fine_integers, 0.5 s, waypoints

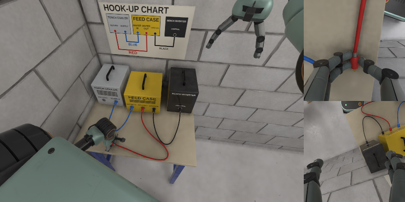R 623 4 1371, 0 0 -100, 0 100 0, 126, tips 0 -75 146, 12 74 147, -12 74 147. L 296 395 838, 4 16 -99, -97 -23 -8, 10, tips 0 15 144, 12 -12 146, -12 -13 146. Base. Camera 121 38 1603, 57 31 -76, 47 -88 0
62264,435,137144,-5,-31369,39,12610,0,-7491,14557,1152,7365,14673,-1151,7365,14673,29591,39484,83752,-23511,18390,1006,1011,0,1474,14430,1151,-1225,14608,-1152,-1269,14602,0,0,0

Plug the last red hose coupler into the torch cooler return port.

62277,452,137151,-5,-31370,32,12610,0,-7487,14560,1152,7360,14675,-1151,7360,14675,29661,39720,85028,-23459,18422,977,0,0,-1209,13008,1152,795,13577,-1152,828,13630,-17,-9,2
